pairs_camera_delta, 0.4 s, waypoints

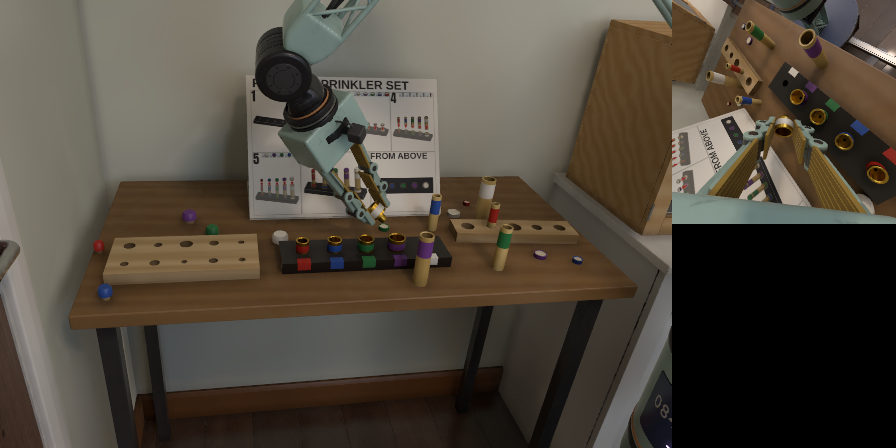R 67 -36 1063, 43 60 67, -62 74 -26, 34. Base. Camera 1368, 6 -87 -48

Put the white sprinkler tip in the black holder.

position x=+50 y=+2 z=-21 rotation rx=+16.2 ry=+4.2 rz=+23.1 grip=-9 | base forward=+0 left=+0 turn_left=+0.0
